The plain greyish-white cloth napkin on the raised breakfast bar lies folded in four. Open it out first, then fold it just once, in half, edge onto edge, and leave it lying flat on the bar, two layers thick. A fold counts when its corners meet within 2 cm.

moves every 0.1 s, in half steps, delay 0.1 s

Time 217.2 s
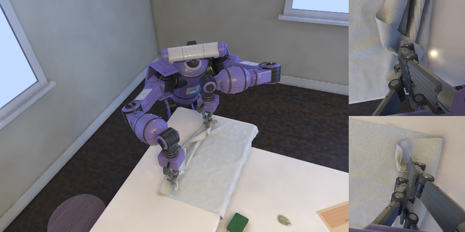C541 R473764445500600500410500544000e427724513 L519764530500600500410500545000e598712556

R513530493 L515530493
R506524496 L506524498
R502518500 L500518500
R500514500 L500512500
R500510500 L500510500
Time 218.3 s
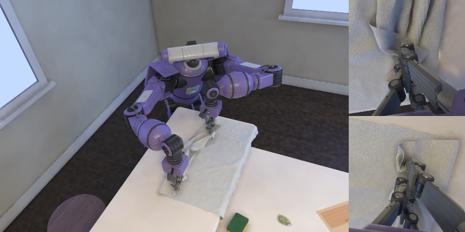C541 R476771444500600500410500544000e429728511 L522771529500600500410500544000e601717556

R481502507 L481504507
R471502510 L471502510
R461502515 L463502515
R452502518 L454502518
R450502518 L450502520
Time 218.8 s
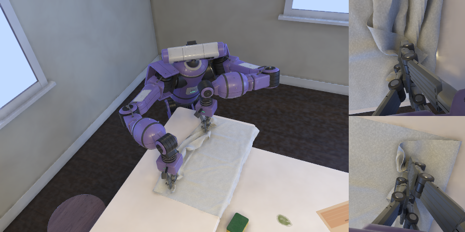C541 R469772447500600500410500544000e422728514 L515772532500600500410500544000e597716554

R448502518 L448502520e460490479
R448502518 L448502520e457486481
R448502520 L448502518
R448502520 L450502518
R448502518 L448502518
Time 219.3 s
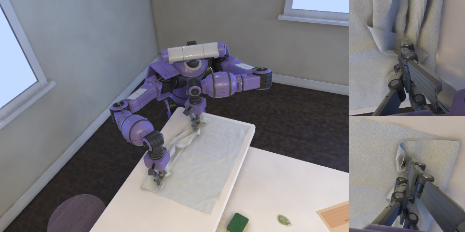C541 R455772453500600500410500544000e410728521 L501771537501600500410501544000e586713548

R450502518 L448502520
R450502520 L448502520
R448502520 L450502518
R453502516 L455502516
R463502513 L461502513
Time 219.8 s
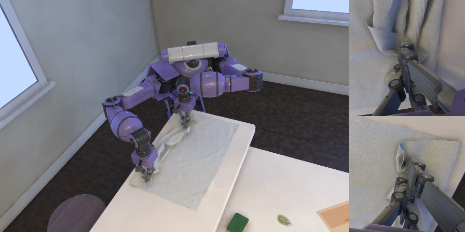C541 R441772458500600500410500545000e400726529 L488772543501600500410501544000e573712544

R475502508 L473502510
R484502505 L483502507
R492502501 L492502503
hold
hold
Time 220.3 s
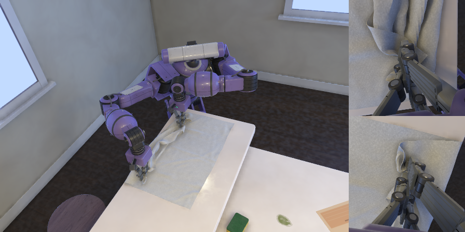C541 R436772460500600500410500544000e395725533 L483772545500600500410501544000e567711542

R500502500
R500500500500500498500 L498500500502500502500
R498490500497502492500 L498490500503500508500
R496478502491506485500 L500478500507498517500
R498466506488508479500 L502468502510496523500
R499460508486508475500 L502462502512496525500
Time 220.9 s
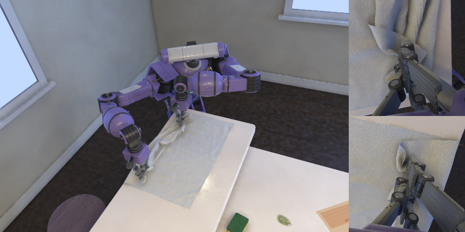C541 R435769460507600496412509547000e393723536 L483768545492600503410491543000e571712543

R498458506484510473500 L502460502514496529500
R496458506482510470500 L500458500514496531500
R497458508480510468500 L502460500513494533500
R497458510480512468500 L502460500513494533500
R497458508480512468500 L502460502515494533500
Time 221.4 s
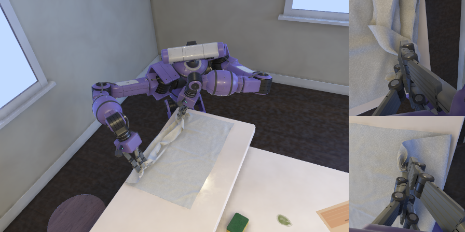C541 R435757462532592477423539551000e383717551 L483757545464592514415461536000e585719546

R497458508480512470500 L502458500515494533500
R499456508480512470500 L502456500513494533500
R499452508478512470500e480480569 L502454500511492533500
R499452510478512472500 L502452502512492531500
R499452510480514474500 L502452502512494529500
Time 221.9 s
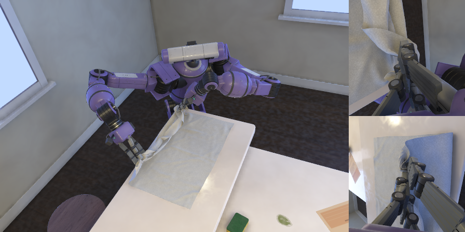C541 R435745465551574456444567548000e377708570 L484745545436574521430433525000e598730551

R498458506482512480500 L502458502508494527500
R498464504485510485500 L502466500506494523500
R500474504491506487500 L500476500505498514500
R500484502493504491500 L500484500503500508500
R500494500496502496500 L498492498504500506500
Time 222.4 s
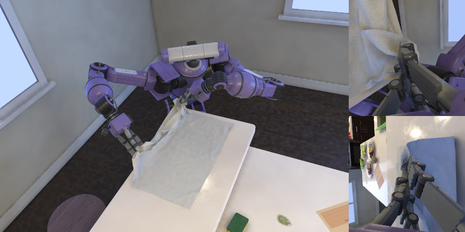C541 R434735466556558441460582542000e375706583 L484735546422559523444419517000e604737555

R500498502
L500500500
R500500500
hold
hold
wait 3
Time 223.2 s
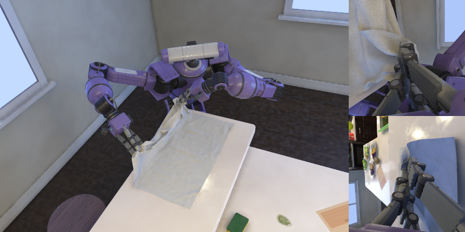C541 R434735467557557441461582541000e375706584 L484735546421557524445418516000e604738555

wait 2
R511504493502502502500 L508508497498496498500
R523510488506506504500 L516516495498492496500
R531516484507510507500 L523522492498490494500
R534520483509510509500 L525526492499488492500
R538528481511512509500 L525528492499486490500e526484524
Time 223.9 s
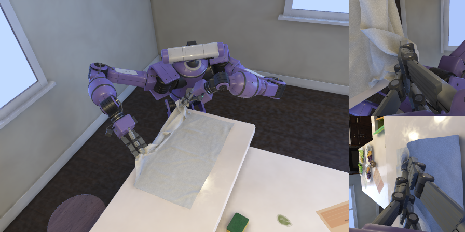C541 R440738463550563441459578548000e377704577 L488739544423561517440421513000e608737559

R538532479513514511500 L527530492499484488500
R538534481515514511500 L527530490499484486500
R536534481517514511500 L527528490499484484500
R534534481519514514500 L525530490500484480500
R532534480519514514500 L525530492500486476500
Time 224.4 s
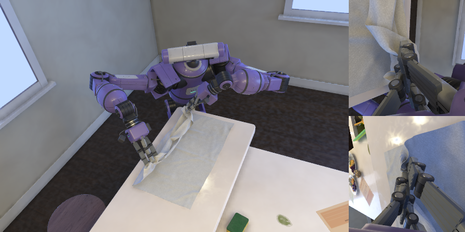C541 R450747458535577446459564565000e380711559 L495747542430572505429430504000e614731564

R528530482521512512500 L523528492500486472500
R527528484521510512500 L523526492502486470500
R527528484521510512500e544544421 L521526494502486470500
R527528484523508512500e552538424 L523526492503486468500
R527526484523508514500e556530432 L523526492503486466500
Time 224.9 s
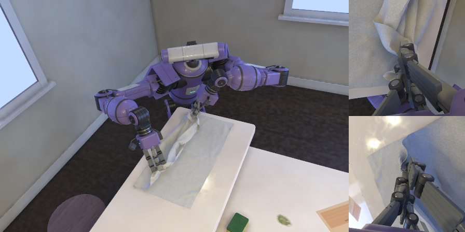C541 R457754454523588459460547579000e388723542 L501754540449586499414449494000e611723563

R525528486523508514500 L523526492503486466500
R525524486523508512500 L521524494503486468500
R523522486521508512500 L521522494502486472500
R521520488517506509500 L518520495502488476500
R517516491513504507500 L514514495502492480500
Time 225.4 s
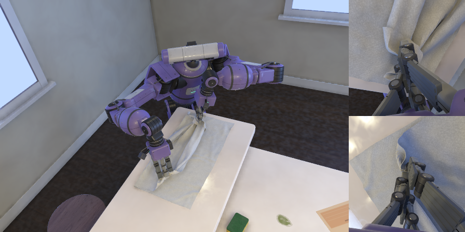C541 R464762449510597479463523590000e406730523 L507762537478598497405478480000e602713558

R510512495509504507500 L508510497501494484500
R506508496 L504508498501496490500
R504502498502502502500 L502504500
R502500500 L502500502500500498500
hold
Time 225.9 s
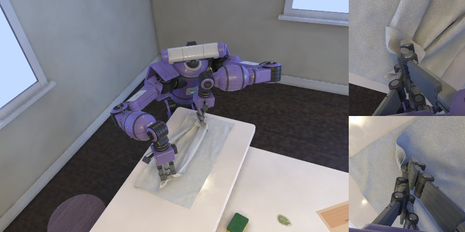C541 R466763448506599484464517592000e411731519 L509763537486599497404486477000e599712557

L500500500
hold
hold
R502506498502500500500
R506514496506500502500
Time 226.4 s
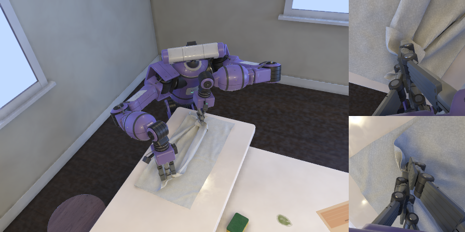C541 R466763448506599484464517592000e411731519 L509763537487599497404486477000e599711557

R508520495510500503500
R508522495510500505500
R508522495510500505500
R508518497508500505500
R504514498506500502500
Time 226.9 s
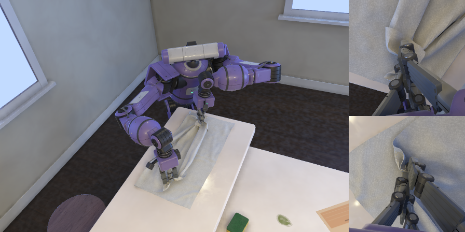C541 R468769447503600493464508593000e417732516 L509763537487599497404486477000e599711557

R502510498
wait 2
R500500500
hold
R500500498502500500513
R502496494
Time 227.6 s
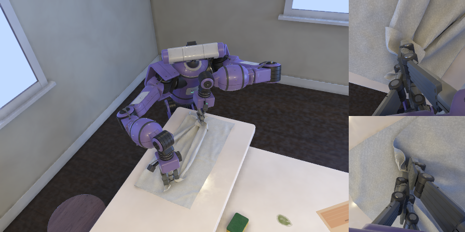C541 R468770447502600495463506593000e419733515 L509763537487599497404486477000e599711557

R507494489
R509496491
R508500495
R510502495
R517502491
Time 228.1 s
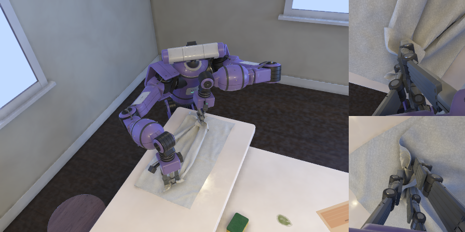C541 R470770445502600496463505593013e422733514 L509763537487599497404486477000e599711557

R523500488
R525500488
R525500488
R525500490
R523500490
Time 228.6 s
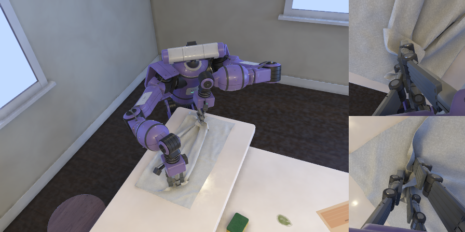C541 R475770442502600496463505593013e429733511 L509763537487599497404486477000e599711557

R519500491
R510500495
hold
hold
R501498492496502500513
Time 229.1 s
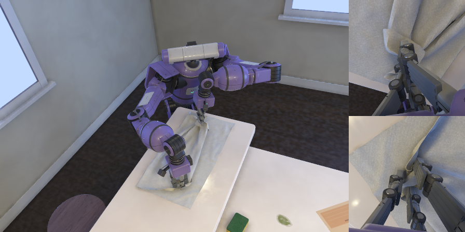C541 R479770440502600496463505593013e433733510 L509763537487599497404486477000e599711557

R503498484492504497500
R508496479488504495500
R508496475486504495500
R508498473488504495500
R508498473490502495500
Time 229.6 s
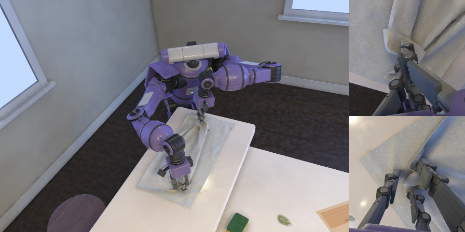C541 R481769436504599488466513593026e432733510 L509763537487599497404486477000e599711557

R508498471490502497500
R508500471490502497500
R508500473490502497500
R508500473490502497500
R508500475492500497500
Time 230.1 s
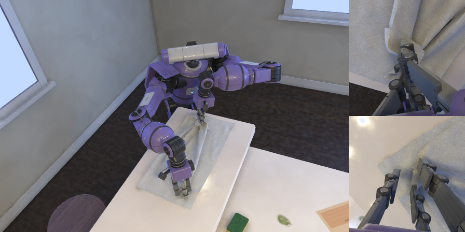C541 R483769428507598479469522592026e435733509 L509763537487599497404486477000e599711557

R506500476494500498500
R505498482494500500500
R505498488496500500500
hold
hold
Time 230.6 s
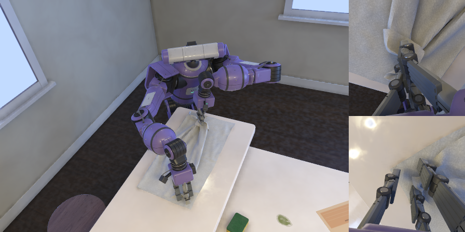C541 R484769422508596474469527591026e438733508 L509763537487599497404486477000e599711557

hold
hold
R498486504502500500487
R497470510504500500500
R494460524506500502500
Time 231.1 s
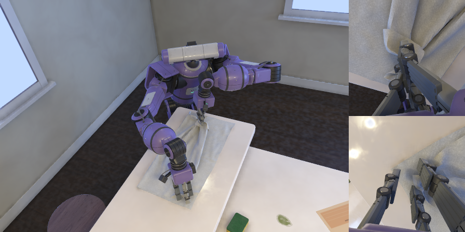C541 R484766423509596475469527591026e438732508 L509763537487599497404486477000e599711557

R489458539510500505500
R486456555514500505500
R482458571516500505500
R481464585516500503500e453480516
R480472595518500501500e440468523 Le500496502
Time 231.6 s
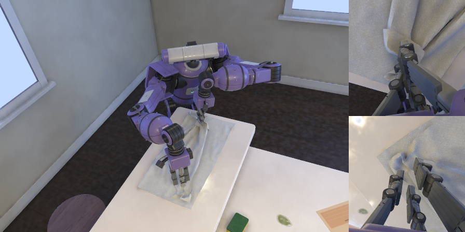C541 R481755437505599484469516594013e434727510 L509763537487599497404486477000e599711557

R482482601516498499500e433468529
R486490605516498497500e431472535
R491494606514500495500e431480539
R493506608513500493500e435492537
R495504606511500491500
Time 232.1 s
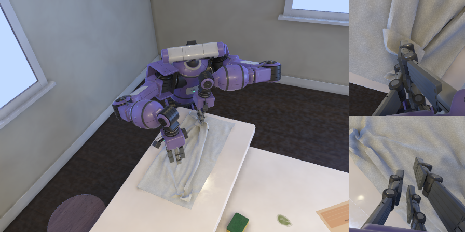C541 R477752465507600496468506595013e416720519 L509764537487599497404486477000e599711557

R497502608511500489500
R497504608511500489500
R497506606511498491500
R500510604511498491500
R502514600509500491500
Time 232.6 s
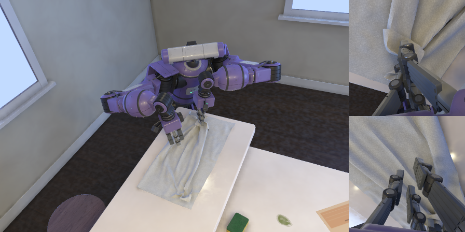C541 R477753493516599502468503595013e399718531 L509763537487599497404486477000e599711557

R502518594509500491500
R505522587509500491500
R506524571507500493500
R505522557504500494500
R505518539
